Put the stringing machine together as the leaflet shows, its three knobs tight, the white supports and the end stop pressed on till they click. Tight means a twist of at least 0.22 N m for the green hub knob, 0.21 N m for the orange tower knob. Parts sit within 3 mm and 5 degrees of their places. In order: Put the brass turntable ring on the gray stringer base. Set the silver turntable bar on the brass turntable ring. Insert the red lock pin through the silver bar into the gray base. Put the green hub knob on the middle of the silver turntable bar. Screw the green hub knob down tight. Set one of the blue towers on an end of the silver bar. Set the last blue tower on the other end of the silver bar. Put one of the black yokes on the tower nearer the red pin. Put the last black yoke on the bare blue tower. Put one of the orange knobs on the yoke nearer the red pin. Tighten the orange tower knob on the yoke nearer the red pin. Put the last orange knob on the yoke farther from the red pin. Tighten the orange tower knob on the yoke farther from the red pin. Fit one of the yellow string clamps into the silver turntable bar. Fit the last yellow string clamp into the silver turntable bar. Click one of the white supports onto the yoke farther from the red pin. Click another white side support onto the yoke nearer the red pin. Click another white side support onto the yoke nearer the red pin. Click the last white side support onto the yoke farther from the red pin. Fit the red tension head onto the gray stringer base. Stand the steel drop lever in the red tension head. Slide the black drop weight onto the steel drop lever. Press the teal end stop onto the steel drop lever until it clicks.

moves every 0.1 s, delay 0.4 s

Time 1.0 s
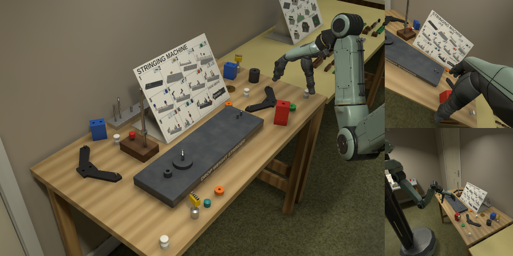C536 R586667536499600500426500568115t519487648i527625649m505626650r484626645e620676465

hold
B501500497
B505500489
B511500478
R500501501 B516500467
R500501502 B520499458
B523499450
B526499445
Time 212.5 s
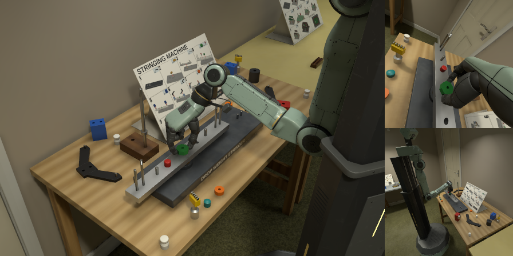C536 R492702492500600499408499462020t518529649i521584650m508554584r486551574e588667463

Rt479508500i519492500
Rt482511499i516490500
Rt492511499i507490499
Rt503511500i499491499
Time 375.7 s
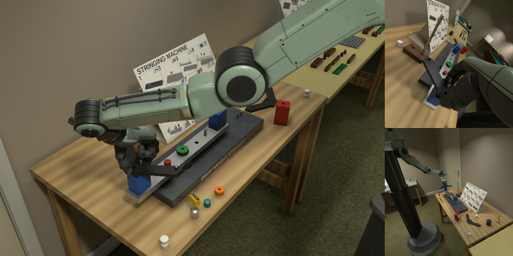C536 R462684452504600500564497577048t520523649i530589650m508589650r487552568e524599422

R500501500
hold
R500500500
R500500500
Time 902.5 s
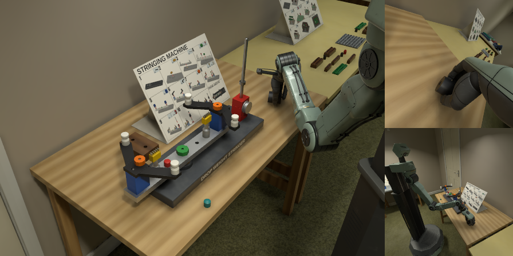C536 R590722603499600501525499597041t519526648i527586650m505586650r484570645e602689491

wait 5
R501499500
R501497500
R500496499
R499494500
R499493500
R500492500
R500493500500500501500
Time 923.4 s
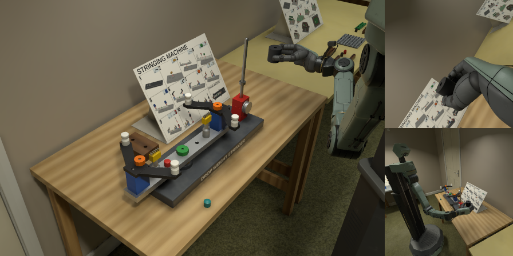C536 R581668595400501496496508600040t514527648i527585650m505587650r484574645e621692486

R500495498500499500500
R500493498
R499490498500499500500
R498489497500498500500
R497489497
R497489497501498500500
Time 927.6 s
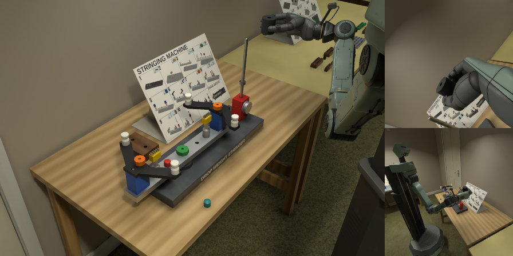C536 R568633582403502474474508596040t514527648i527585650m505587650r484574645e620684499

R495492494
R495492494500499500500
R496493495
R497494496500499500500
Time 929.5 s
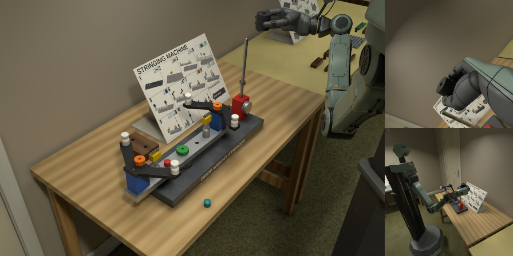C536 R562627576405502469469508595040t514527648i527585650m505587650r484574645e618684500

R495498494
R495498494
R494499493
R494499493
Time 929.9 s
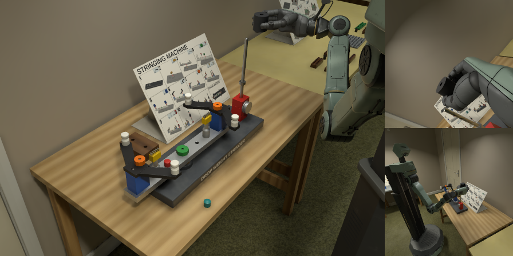C536 R560627573405502469469508595040t514527648i527585650m505587650r484574645e617685498

R494498493
R494498493
R494499494
R494499494
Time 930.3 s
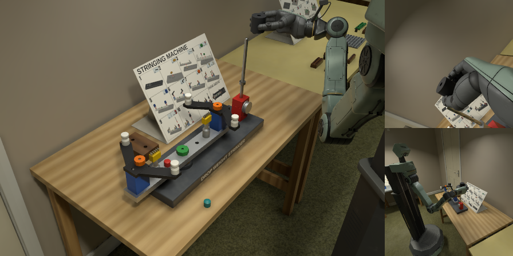C536 R557628571405502469469508595040t514527648i527585650m505587650r484574645e615687496

R494498493
R494498492
R495499492
R495499493
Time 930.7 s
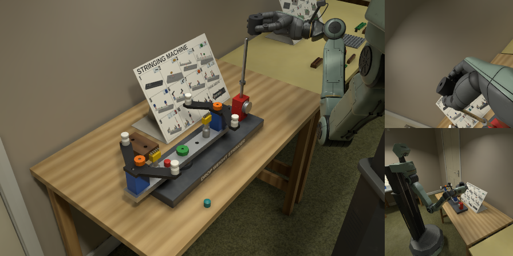C536 R554628568405502469469508595040t514527648i527585650m505587650r484574645e614688494

R494499494
R494499494
R494498493
R495498493
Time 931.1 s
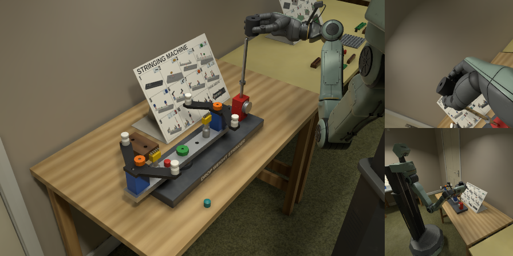C536 R552628565405502469469508595040t514527648i527585650m505587650r484574645e613689492

R495499494
R496499495
R497498495
R498498496
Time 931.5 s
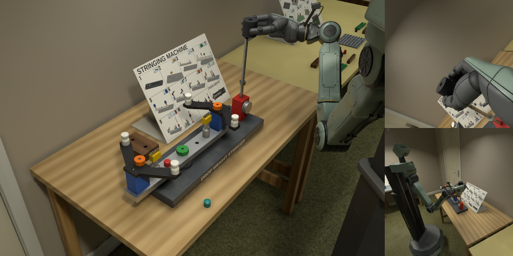C536 R549628562405502469469508595040t514527648i527585650m505587650r484574645e611690490

hold
hold
hold
R500499500499500500500
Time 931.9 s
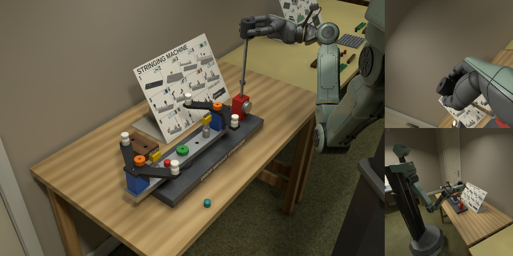C536 R547628561405502469469508595040t514527648i527585650m505587650r484574645e611691489

R500500500
R501500499
R501500499
hold
hold
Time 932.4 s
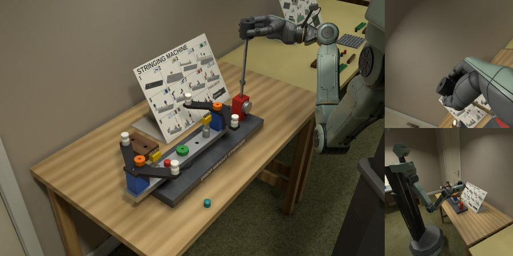C536 R547628560405501469469509595040t514527648i527585650m505587650r484574645e611691489

hold
hold
hold
R500499499
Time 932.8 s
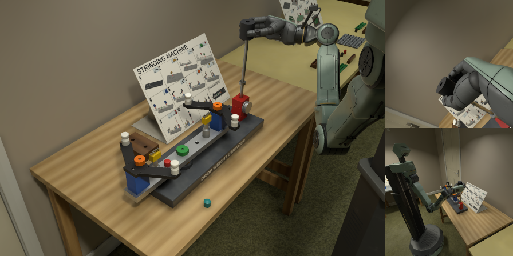C536 R547629560405501469469509595040t514527648i527585650m505587650r484574645e611691489

R500500499
hold
R501500500
R501500500
R501500499
R501500499
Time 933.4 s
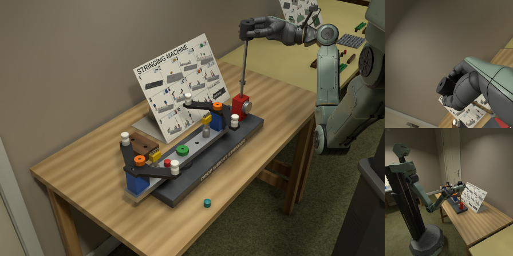C536 R547629560405501469469509595040t514527648i527585650m505587650r484574645e611691488

R501500499
R500501499
R500501499
R500500500
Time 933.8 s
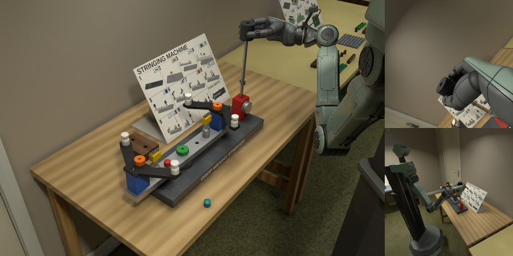C536 R547630560405501469469509595040t514527648i527585650m505587650r484574645e611691488

R500500500
R500500499
R500500499
hold
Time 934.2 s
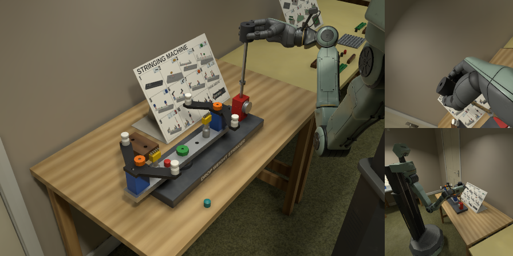C536 R547631560405501469469509595040t514527648i527585650m505587650r484574645e611692487

R500499499
R501500499
R501500499
R501500500
R500500500
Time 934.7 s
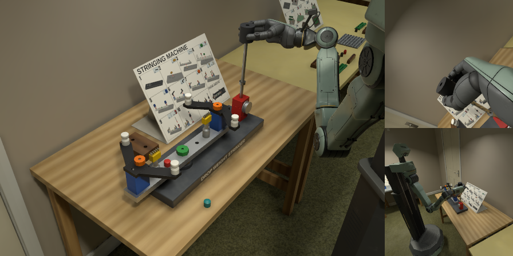C536 R547632560405501469469509595040t514527648i527585650m505587650r484574645e611692487

R500500499
R500499499
hold
hold
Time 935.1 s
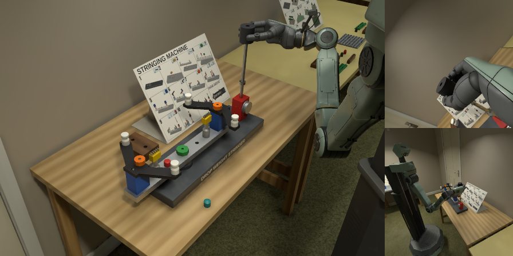C536 R547633561405501469469509595040t514527648i527585650m505587650r484574645e611692486

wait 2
R501499499
R501500499
R500501499
R500502499
R500503499
R500503499
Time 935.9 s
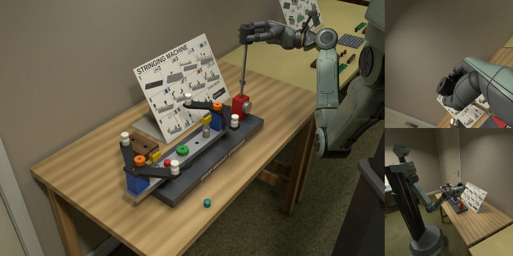C536 R547633560405502469469509595040t514527648i527585650m505587650r484574645e611692486

R500503499
R500504500
R501504500
R501503499
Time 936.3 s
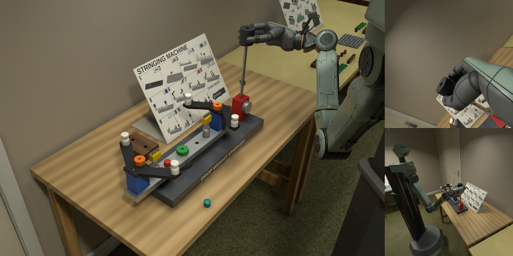C536 R547635560405501469469509595040t514527648i527585650m505587650r484574645e611693485

R501503499
R500504500
R500504500
R500504499
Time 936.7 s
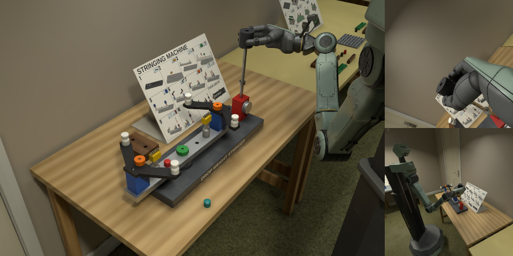C536 R547637560405501469469509595040t514527648i527585650m505587650r484574645e611693483

R500504499
R501503499
R501503499
R500503500
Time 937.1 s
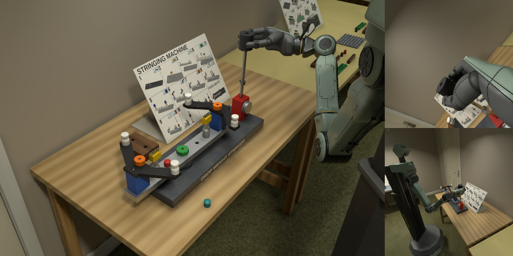C536 R547639561405501469469509595040t514527648i527585650m505587650r484574645e611694482

R500503500
R500503500
R501504499500500499500
R501504499
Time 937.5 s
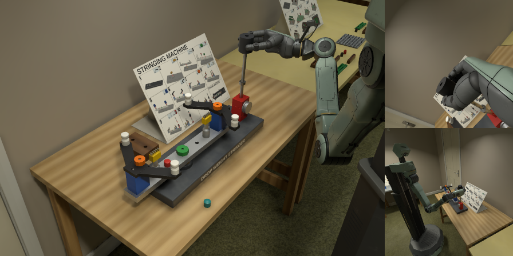C536 R547642560405501469469509595040t514527648i527585650m505587650r484574645e611695480

R501504499
R500504499
R500504500
R500504500
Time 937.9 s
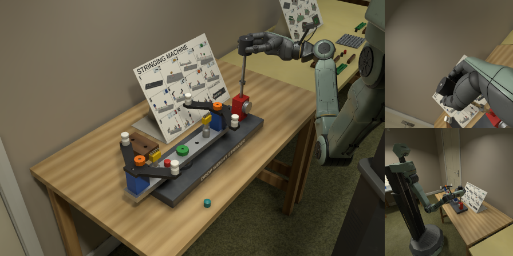C536 R547644561405502468469509595040t514527648i527585650m505587650r484574645e611695480

R501503499
R501503499
R500503500501500500500
R500503500
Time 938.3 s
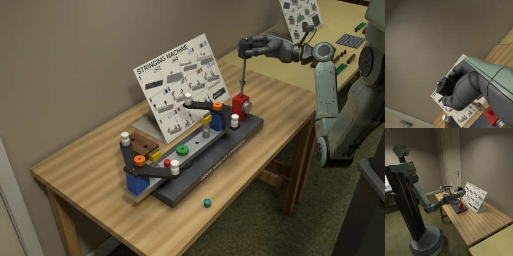C536 R547646561405502469469509595040t514527648i527585650m505587650r484574645e611695478

R500503499
R500503498
R500503499
R500502499
